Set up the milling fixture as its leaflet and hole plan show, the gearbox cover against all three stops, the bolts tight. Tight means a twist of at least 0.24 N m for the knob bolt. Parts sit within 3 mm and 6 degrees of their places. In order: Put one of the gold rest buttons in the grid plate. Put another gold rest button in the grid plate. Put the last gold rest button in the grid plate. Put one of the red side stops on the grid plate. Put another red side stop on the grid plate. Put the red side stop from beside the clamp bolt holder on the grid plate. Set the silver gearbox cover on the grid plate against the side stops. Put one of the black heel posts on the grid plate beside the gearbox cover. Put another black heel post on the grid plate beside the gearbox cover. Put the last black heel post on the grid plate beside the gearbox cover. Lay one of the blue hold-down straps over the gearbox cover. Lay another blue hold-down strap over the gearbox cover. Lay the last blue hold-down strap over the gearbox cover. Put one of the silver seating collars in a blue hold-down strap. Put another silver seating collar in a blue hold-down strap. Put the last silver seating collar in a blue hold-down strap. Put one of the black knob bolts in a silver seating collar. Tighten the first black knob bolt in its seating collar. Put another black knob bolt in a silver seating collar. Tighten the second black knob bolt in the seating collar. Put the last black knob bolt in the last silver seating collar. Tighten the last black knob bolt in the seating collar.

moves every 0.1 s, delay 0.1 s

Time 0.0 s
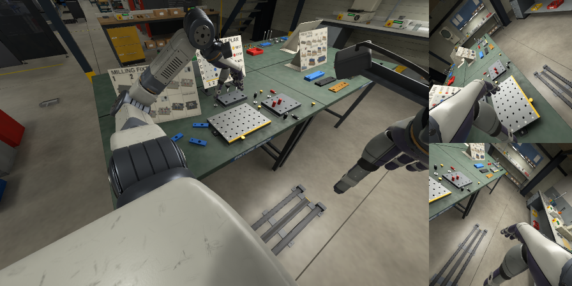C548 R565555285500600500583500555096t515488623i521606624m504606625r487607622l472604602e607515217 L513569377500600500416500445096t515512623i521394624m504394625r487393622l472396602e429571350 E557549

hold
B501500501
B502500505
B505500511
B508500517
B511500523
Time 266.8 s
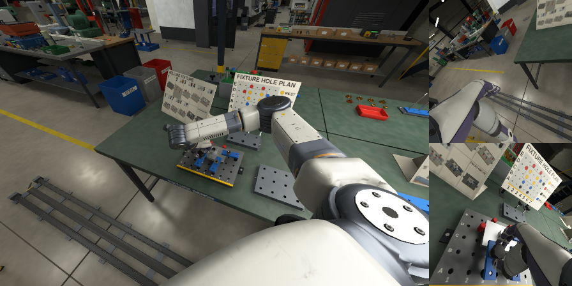C546 R482633361500600500564500577027t514526624i523568625m505567625r490543556l478542551e546566346 L356569254500600500548500412096t515512623i521394624m504394625r487393622l472396602e376572168 E472547

hold
R499500501t505523493i499489497m500490497
R499501501500497499500t502509498i499496499m500496499
R499501501500479499500t500499500i500501500m500501500
R499501501500458500500t500497500i500503500m500503500e530486501
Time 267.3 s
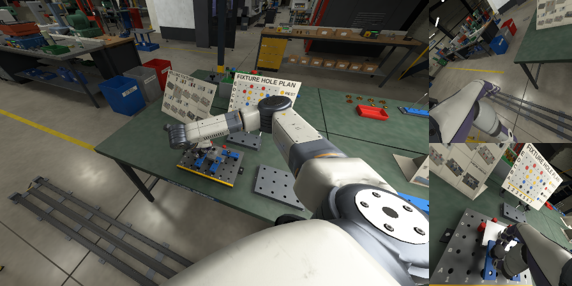C546 R483634361499600500563500578027t514525624i524568625m505567625r490543556l478542551e547566346 L356569254500600500548500412096t515512623i521394624m504394625r487393622l472396602e377572168 E472547

R499501501499444500500t500495500i500504500m500505500
R500500500500440500500t500492500i500508500m501507500r500499502l500499501
R501499500500441500500i500505500r500498506l501498506e549486492
R501499500500441500500t501497500i500503500r500499505l500499504
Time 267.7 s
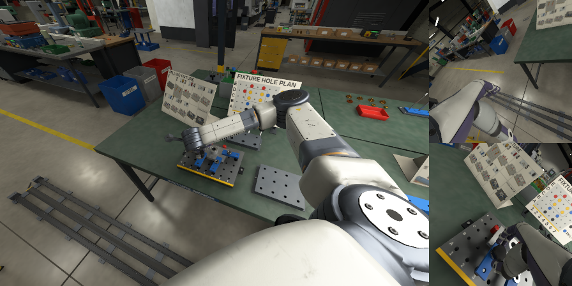C546 R482633360500600500496500600041t514519624i523575625m506574625r490542557l478541551e565560345 L356569254500600500548500412096t515512623i521394624m504394625r487393622l472396602e377571168 E472547

R501500500500440500500r500499503l500499503e542482489
R501501500500442500500r500498503l501498503
R501500501500450500500r500498504l501498503e521479494
R500499502500459501500r500499503e507477497 Le501498499
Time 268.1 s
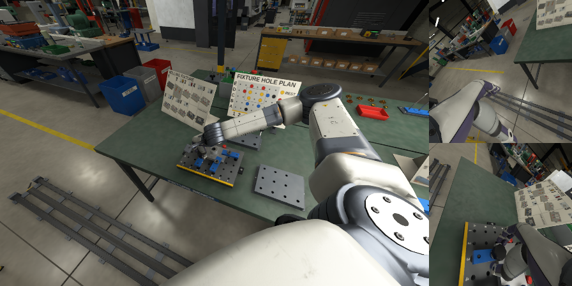C546 R482633360501600500427501569044t515517624i523576625m506577625r490540562l479539557e578552342 L356569254500600500548500412096t515512623i521394624m504394625r487393622l472396602e377571168 E472547

R500500501500465501500r500500502l500500501
R500500501500468501500l500501501
R500499502500472500500r500501501e495488501
R500499503500474500500r500501501l500501501e501506500
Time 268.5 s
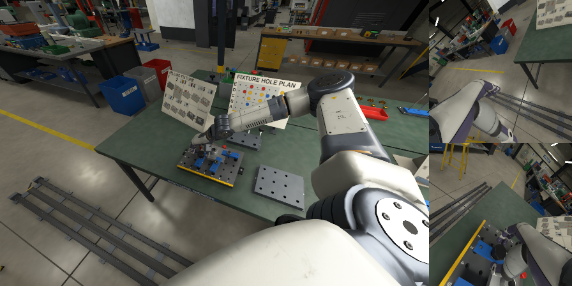C546 R483634360500600500405500530044t515517624i523576625m506577625r490539565l479538558e576545342 L356570254500600500548500412096t515512623i521394624m504394625r487393622l472396602e377572168 E472547

R500501501500474500500e506522499
R500500500500473500500
R501501500500468500500
R500499500500462500500
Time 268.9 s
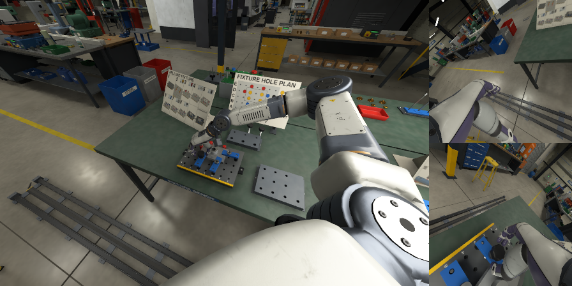C546 R482634361501600500400501500044t515517624i523576625m506577625r490540566l478539559e577551342 L356569254500600500548500412096t515512623i521394624m504394625r487393622l472396602e377571168 E472547

R499500499499455500500
R499500500500449500500
R499501500500444500500e456514510
R500500500500441500500
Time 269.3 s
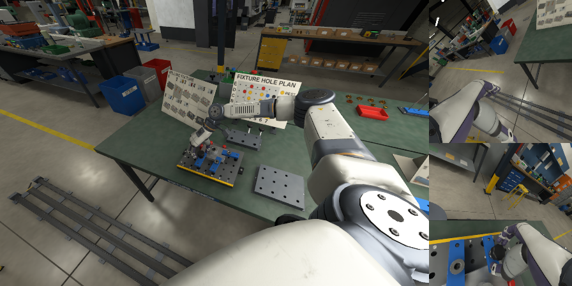C546 R483634361501600501420501440044t515517624i523576625m506577625r490540566l478539559e567561344 L356569254500600500548500412096t515512623i521394624m504394625r487393622l472396602e377571168 E472547

R499500500500440500500e443503508
R499500500500441500500
R500500500500440499500
R500500500501441499500e447497500
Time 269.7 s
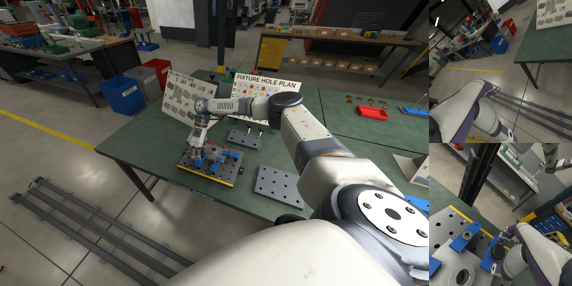C546 R482634360499600500476500403044t515517624i523576625m506577625r490540566l478539559e551563346 L356570254500600500548500412096t515512623i521394624m504394625r487393622l472396602e377572168 E472547

R500500501501447499500
R500499502501466499500
R501500501
hold
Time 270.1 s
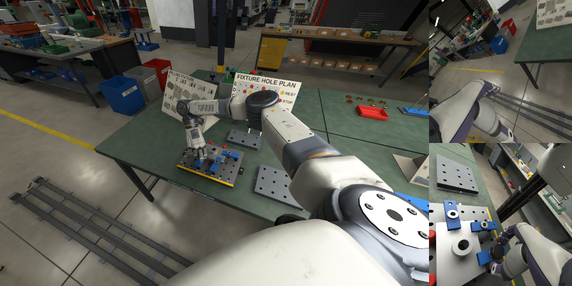C546 R482634360499600499542500409044t515517624i523576625m506577625r490540566l478539559e536562345 L356570254500600500548500412096t515512623i521394624m504394625r487393622l472396602e377571168 E472547

hold
hold
hold
Rt500508501i500492500m500492500
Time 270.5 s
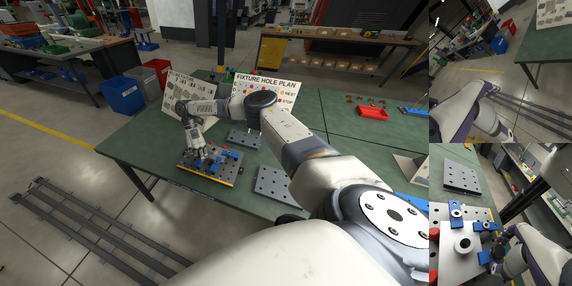C546 R482634360500600500542500409044t515517624i523576625m506577625r490540566l478539559e535562345 L356569254500600500548500412096t515512623i521394624m504394625r487393622l472396602e377571168 E472547

Rt500505500i500498500m500497499
Rt500500501m500499500
Rt500504500i500496500m500495500
Ri500496500m500496500
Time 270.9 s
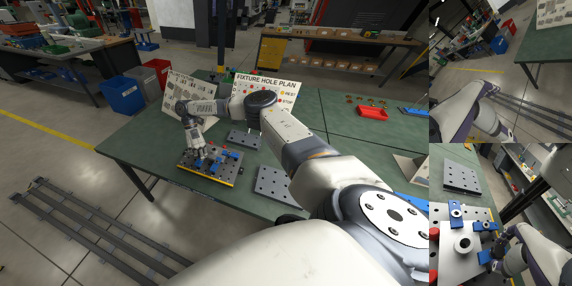C546 R482634360500600500542500409036t515522624i523573625m506573625r490540566l478539559e535562345 L356570254500600500548500412096t515512623i521394624m504394625r487393622l472396602e377571168 E472547

Ri500496500m500495500
Rt500502500i500499500m500499500
Rt501516496i499492498m500493498r500500499l501500499
Rt503529490i498486496m500487495r500500497l501500497
Rt504536485i498481494m499483492
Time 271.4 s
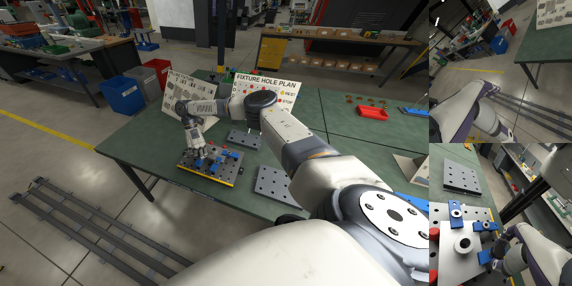C546 R482634360500600500542500409028t515526624i524569625m506568625r490540565l479539558e535562345 L356570254500600500548500412096t515512623i521394624m504394625r487393622l472396602e377571168 E472547

R500500500500506500500t504534486m499483493r500500497
R500500500500525500500t504534486i498481494m499482493r500500497l501500498
R501500499500544500500l501501498e532501503
R501500499500556500500t503532487m500484494r500500497l500500498
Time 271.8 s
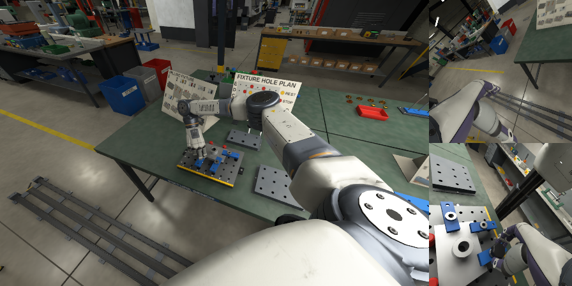C546 R483634361500600500524500403026t515527624i525569625m505567625r490540561l479539556e537563346 L356570254500600500548500412096t515512623i521394624m504394625r487393622l472396602e377571168 E472547

R501500499500557500500t503529489i497484495m500486495r500500497l500500498
R500500499500559500500t503526491i497486496m501488496l500500498e556500497
R500500499500558501500t503524492i498487497m501490496r500501497l500501498
R500500499500558501500t503523493i498488497m500491497e555490491
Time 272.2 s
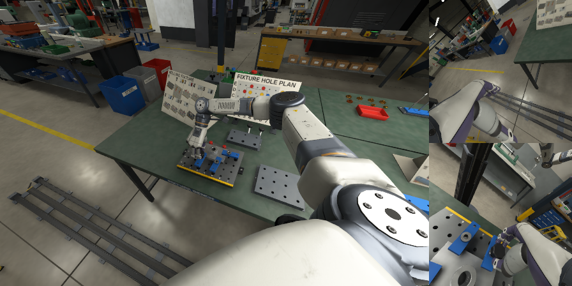C546 R482634361501600500451501413027t514526624i524569625m506567625r490540559l479540553e555563346 L356569254500600500548500412096t515512623i521394624m504394625r487393622l472396602e377571168 E472547

R500500499500557501500t503522494l500501499
R500500499500554500500t503521494i498489497r499501499l500501499
R499500499501550500500i498490497m500492497e529478492
R499500499501543501500t504522493i498489497r499502499l500501499e517472496
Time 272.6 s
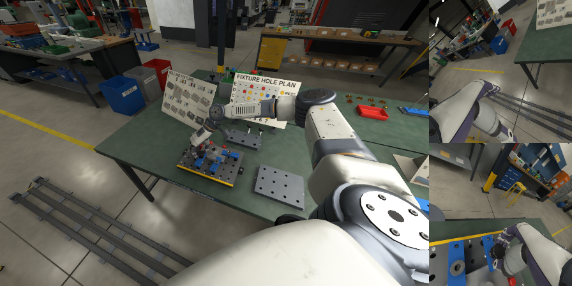C546 R482634361501600500406501467027t514525624i524568625m505567625r490541557l478541551e573559343 L356569254500600500548500412096t515512623i521394624m504394625r487393622l472396602e377571168 E472547

R499500499501535501500t504525492i498488497m500490496
R499500499500529501500t505528490i498487496m500489496
R499500499500527500500t505530490i498485496m500488496e498482500
R499500499500527500500e502494499
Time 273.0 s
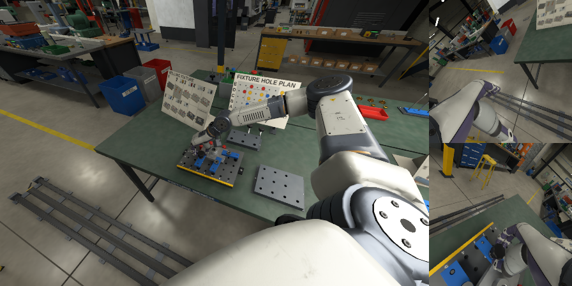C546 R483634361501600500401501512027t514525624i524568625m505567625r490543556l478542551e577549342 L356570254500600500548500412096t515512623i521394624m504394625r487393622l472396602e377572168 E472547

R499500499500528500500
R499500499500529500500t506528490i497487496
R498500499501529500500t506526491i497488496m500490496
R498500499501536500500t506524493i498489497m500491497
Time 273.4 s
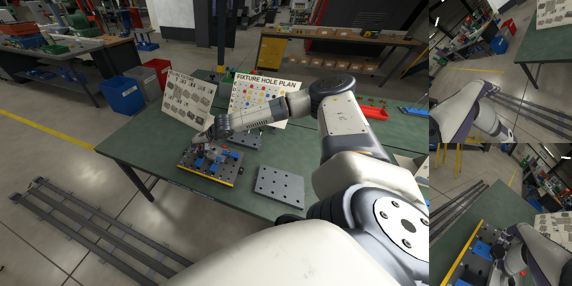C546 R483634360500600499414501552027t514525624i523568625m505567625r490543556l478542551e579551341 L356569254500600500548500412096t515512623i521394624m504394625r487393622l472396602e377571168 E472547

R498500499501546500500t506523493e485520505
R498500500500555500500m501491497
R498500500500558500500e460516511
R497500500500558499500
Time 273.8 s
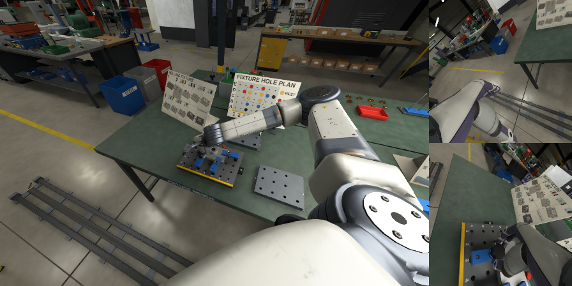C546 R483634361499600499455501589027t514525624i524568625m506567625r490543556l478542551e575557343 L356570254500600500548500412096t515512623i521394624m504394625r487393622l472396602e377572168 E472547

R497500500501558499500e447514510
R497500500501559499500
R497499500500558499500e450515504
R497499501500544499500
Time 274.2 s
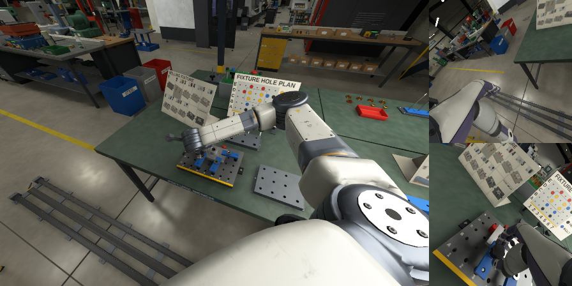C546 R483634361499600500529501596027t514525624i524568625m506567625r490543556l478542551e557563346 L356570254500600500548500412096t515512623i521394624m504394625r487393622l472396602e377572168 E472547

R497499501500524499500
hold
R498499501
hold
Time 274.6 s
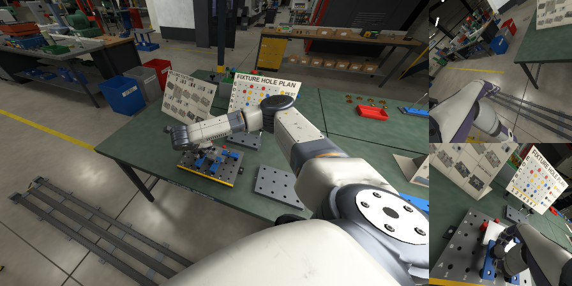C546 R483634360499600500557501582027t514525624i524568625m506567625r490543556l478542551e548566346 L356569254500600500548500412096t515512623i521394624m504394625r487393622l472396602e377571168 E472547

Rt505517496i498492498m500493498
R498500501t501505499i499498499m500498499
R498500501500494500500t500499500i500501500m500501500
R498501501500475500500t500497500i500503500m500503500
R498500501500454499500t500494500i500505500m500505500e534484500
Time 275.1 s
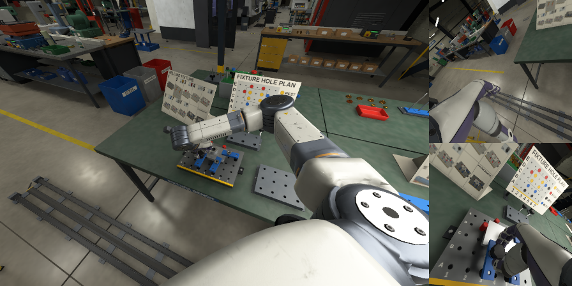C546 R483634360499600500555500583029t513524624i524569625m506568625r490543556l478542551e549566346 L356569254500600500548500412096t515512623i521394624m504394625r487393622l472396602e377571168 E472547

R500500501500441499500t501492500i500508500m500508500r500499502l500499501
R501500500500437500500t501494500i500505500m500508500r500498506l501498505
R501500499500437500500t501497500m500504500r500499505l500498504e554484490
R501500499500438500500t501500500r500499503l501499506
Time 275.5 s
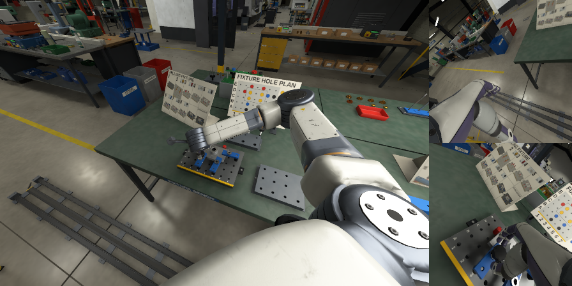C546 R482634361500600499491501600044t514517624i524576625m506576625r490542558l478541552e564560345 L356570254500600500548500412096t515512623i521394624m504394625r487393622l472396602e377572168 E472547

R500499500500442500500m500499500r501498503e535481490
R501501500500447501500m500499500r501498504l501499504e522476493 Le500501500
R500499501500455501500l500500502
R501499501500464501500r500500502l500500501
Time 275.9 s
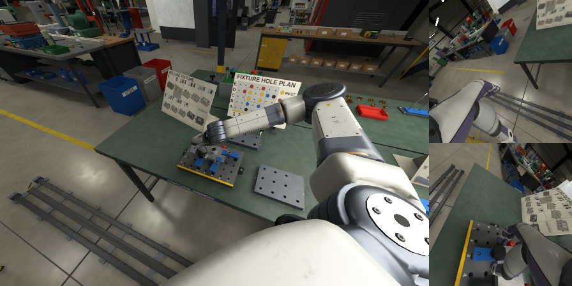C546 R482634360501600500420501560045t515517624i524577625m506577625r491539564l479539559e578550342 L356569254500600500548500412096t515512623i521394624m504394625r487393622l472396602e377572168 E472547

R500499501500472501500
R500500501500476500500r499501501
R500500502500476500500e497498501
R500500502500474500500e503515500
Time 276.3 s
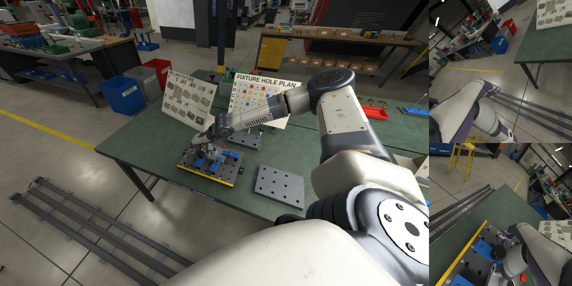C546 R483634360501600500403501526045t515517624i524577625m506577625r490540565l479539559e576545342 L356570254500600500548500412096t515512623i521394624m504394625r487393622l472396602e377572168 E472547

R500501500500471500500e507529500
R501500500500469500500
R501500500500468500500
R500499500499463500500
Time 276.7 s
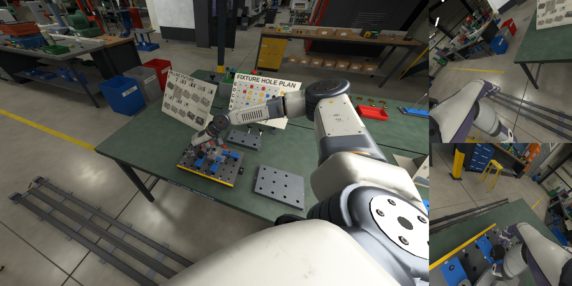C546 R482634361501600500400501494045t515517624i524577625m506577625r490540566l478539559e577553342 L356570254500600500548500412096t515512623i521394624m504394625r487393622l472396602e377572168 E472547

R499501499499453500500
R499501499500446501500e462515510
R499500500500441501500
R499500500500438500500
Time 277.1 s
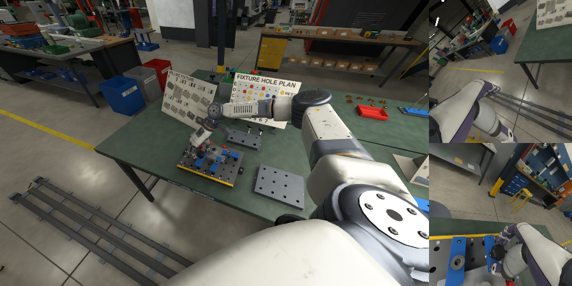C546 R483634360500600500425500433045t515517624i524577625m506577625r490540566l478539559e564561345 L356569254500600500548500412096t515512623i521394624m504394625r487393622l472396602e377572168 E472547

R499500500500437499500e437505507
R500500500501437499500
R500499501501437499500e443496500
R500500501501448499500
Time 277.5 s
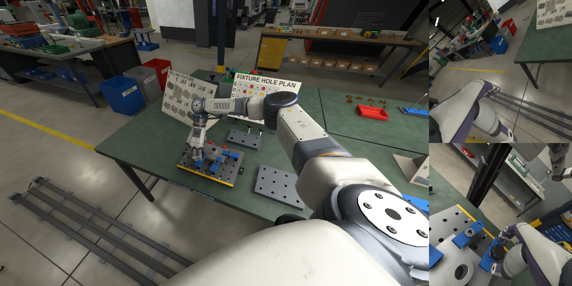C546 R482634360499600500498500400045t515517624i524577625m506577625r490540566l478539559e543563346 L356570254500600500548500412096t515512623i521394624m504394625r487393622l472396602e377572168 E472547

R500500501501469499500
hold
hold
hold
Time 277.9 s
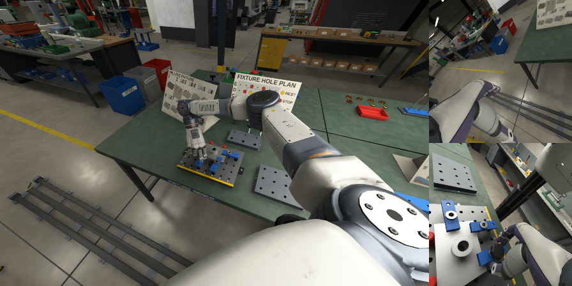C546 R482634360499600500534500406045t515517624i524577625m506577625r490540566l478539559e537562346 L356570254500600500548500412096t515512623i521394624m504394625r487393622l472396602e377572168 E472547

R500500501500500499500
hold
Rt500511500i500490500m500489500
Rt501508499i500497500m500496499
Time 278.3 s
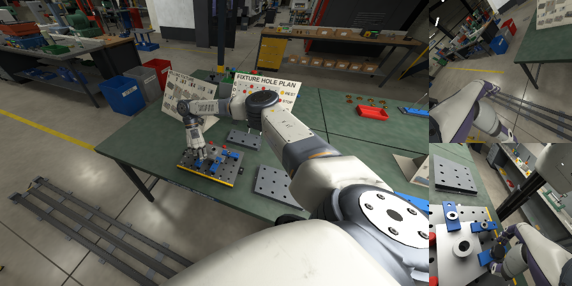C546 R482634361500600500535500406045t515517624i524577625m506577625r490540566l478539559e536562346 L356569254500600500548500412096t515512623i521394624m504394625r487393622l472396602e377572168 E472547

Rt500503500i500498500m500497500
Rt500501500i500499500m500495500
Rt501512498i499492499m500492499r500500499l501500499
Rt502526492i499485497m500486495r500500497l501500497
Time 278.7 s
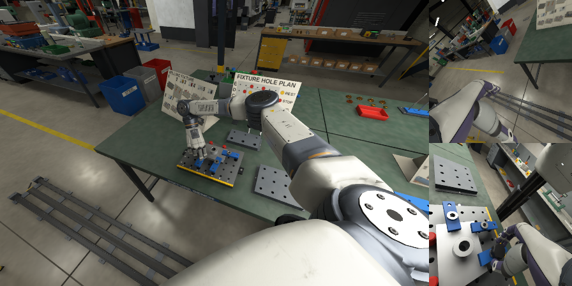C546 R482634361500600500534500406033t515523624i524572625m506571625r490540566l478539559e536562345 L356569254500600500548500412096t515512623i521394624m504394625r487393622l472396602e377572168 E472547

R500500500t503530490i498485496m500486494
Rt503528490m500486494r500500497
R500500500500509500500t502524492i498487497m499487495r500500497l501500498
R500500500501529500500l501500498e521500502
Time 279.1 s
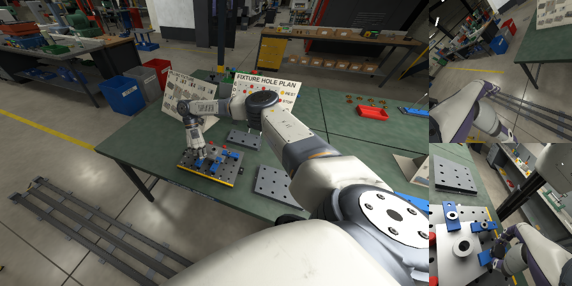C546 R482634361500600500534500406027t515526624i524569625m506568625r490540563l479539557e536562345 L356569254500600500548500412096t515512623i521394624m504394625r487393622l472396602e377572168 E472547

R500500500500548500500r500500497l500500498
R500500500500557501500t502523493i499488497m500488496r500501497l500500498e550500501
R500500500500558501500
R500500499500557500500t502525492i498488497r500501498l500501498e556495495
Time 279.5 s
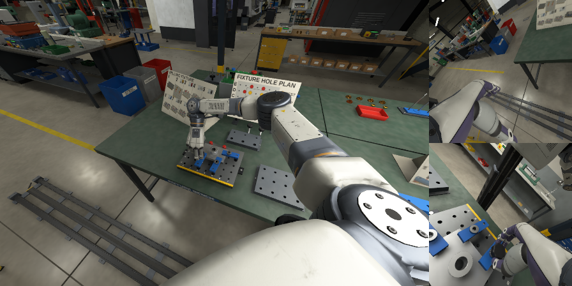C546 R482634361501600500484500401027t515526624i524569625m506568625r490540560l479540554e548563346 L356570254500600500548500412096t515512623i521394624m504394625r487393622l472396602e377572168 E472547

R500500499500558500500t502527491i498487496m500487495r500501498l500501498
R500500499500557501500t503529490i498486496m499486495
R500500499500554501500t503528490i498487496m499487495r500501499l500501499e542487490
R499500499500549501500t503527491r500501499l500501499
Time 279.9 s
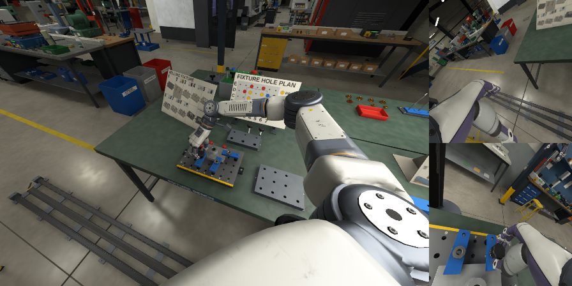C546 R483634361501600500415501447027t515526624i524568625m506567625r490541557l478541552e572560343 L356569254500600500548500412096t515512623i521394624m504394625r487393622l472396602e377572168 E472547

R499500500500545500500t503526491e518471496
R499500500501539500500
R499500500501533500500i499489497m500488496r499502499
R499500500500529500500e501482499
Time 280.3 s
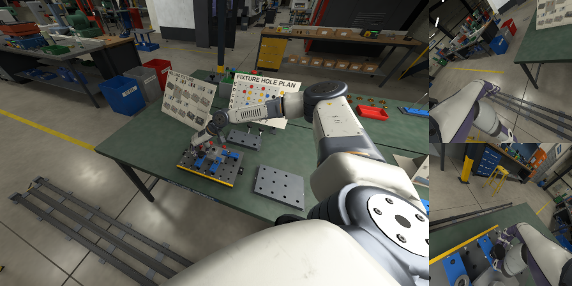C546 R483634361501600500400501501027t514525624i524568625m505567625r490542556l478542551e577549342 L356569254500600500548500412096t515512623i521394624m504394625r487393622l472396602e377572168 E472547

R499500500500527500500e502494499
R499500500500529500500t504525492m501489496
R499500500500532499500
R499500500501535499500
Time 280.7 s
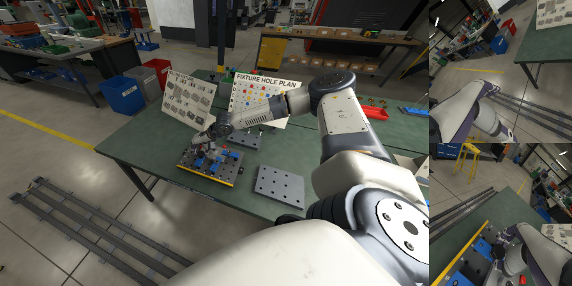C546 R483634360500600499407500537027t513525624i524567625m506567625r490543556l478542551e578549341 L356569254500600500548500412096t515512623i521394624m504394625r487393622l472396602e377571168 E472547

R499500500501539499500t505524493
R498500500501546500500e486520505
R498500500501553500500
R498500500501557499500t506523493i498490498m499489496e460513512
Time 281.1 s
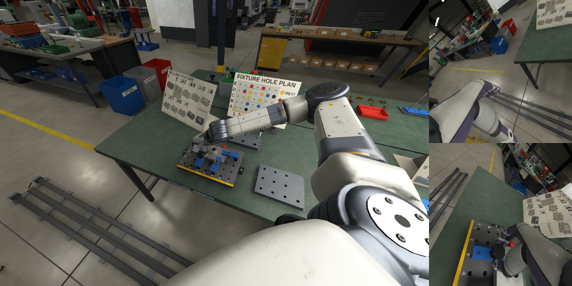C546 R483634360500600499433501574027t513526624i524567625m507568625r490543556l478542551e577555342 L356569254500600500548500412096t515512623i521394624m504394625r487393622l472396602e377571168 E472547

R498500500501559499500
R498500501500558499500i498490497
R498500501500559499500t506523493e448517506
R498500501500558499500
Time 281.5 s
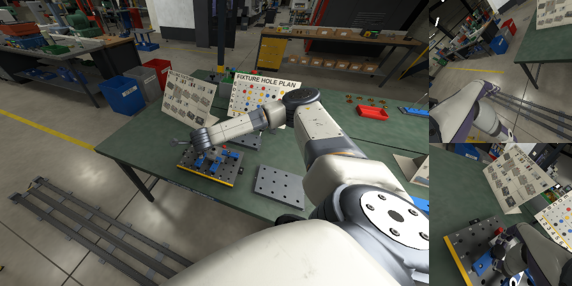C546 R483634360498600499511501599027t514525624i524568625m506568625r490543556l478542551e558562346 L356569254500600500548500412096t515512623i521394624m504394625r487393622l472396602e377572168 E472547

R498500501500552498500
R498500501500533498500t506526492i498489497m500488496
Rt506526491i498488497m500488495
R499499501500503499500
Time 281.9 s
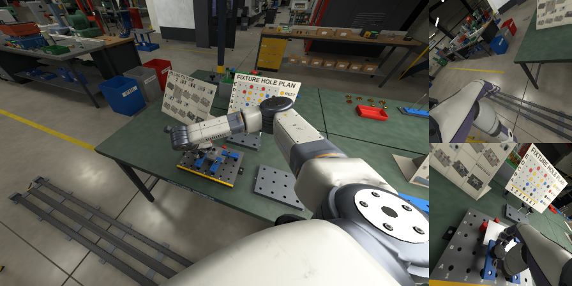C546 R483635360499600500562501579027t514526624i524568625m506568625r490543556l478542551e547567346 L356570254500600500548500412096t515512623i521394624m504394625r487393622l472396602e377572168 E472547

Re497497501
Rt506526491
hold
Rt504524492i498488497m500489496
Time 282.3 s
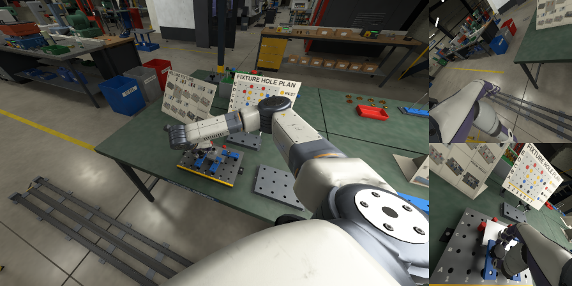C546 R483634360499600500564501577027t515526624i524568625m506567625r490543556l478542551e547566346 L356569254500600500548500412096t515512623i521394624m504394625r487393622l472396602e377571168 E472547

Rt502511498i499495499m500495499
R498500501500499500500t500499500i500501500m500501500
R498501502500484500500t500497500i500502500m500502500
R499501501500463499500t500496500i500504500m500504500
R500500501500447499500t500492500i500508500m500507500r500499502l500499501e540482500
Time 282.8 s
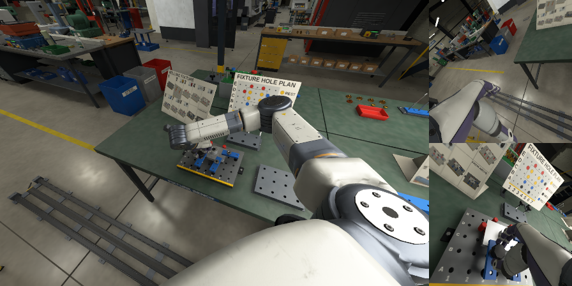C546 R482634361499600500554501584032t515524624i524570625m506570626r490543556l478542551e551565346 L356569254500600500548500412096t515512623i521394624m504394625r487393622l472396602e377572168 E472547

R501499500500442500500i500506500m501507499r500498506l501498505
R501499500500441500500t500496500i500503500m501504500r500498504l500499504e549482494
R501500500500441500500r501497504l501499503
R501500500500441500500r501498504l500500502e545484489
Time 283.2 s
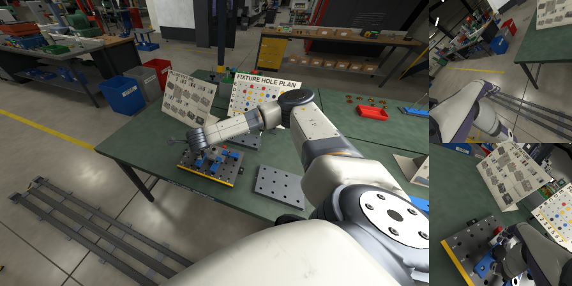C546 R482634360500600499492501600045t515517624i524577625m506577625r490541560l478540555e563560345 L356569254500600500548500412096t515512623i521394624m504394625r487393622l472396602e377572168 E472547

R501501501500441500500
R501500501500447501500r500500502l500500502e525479493
R501500501500457501500r500500502e510476496 Le500500500
R501499501500465501500r499501502l501499503
